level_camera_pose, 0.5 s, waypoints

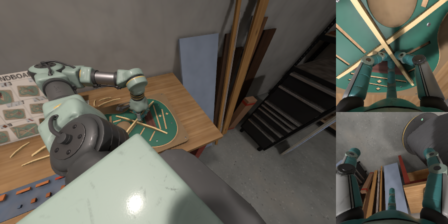R 430 310 -71, 0 100 0, -91 0 42, 142, tips 0 -82 147, 71 41 147, -71 41 147. L -152 490 377, -11 99 1, -90 -10 43, 6, tips 0 15 147, 7 -6 144, -7 -6 145. Base. Head 45 50. Camera 530, 0 77 64, 100 0 0
R608578232500600500409500542142t500500500i500500500m500500500 L462622344489599501410490543006t500500500i500500500m500500500 B500500500 E500500

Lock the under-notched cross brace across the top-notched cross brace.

L462621344489599501410490543020t500504500i509497502m491497502
